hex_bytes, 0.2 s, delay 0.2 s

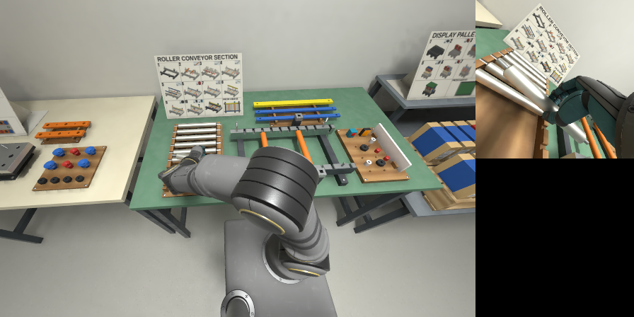R -141 546 374, 5 94 33, 18 -33 93, 20, tips 13 23 104, 20 55 105, 6 55 105. Base. Camera 1466, 0 82 57, 100 0 0

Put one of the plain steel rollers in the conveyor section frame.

69290183F811726A85EFB800800800800800800800800800800800800
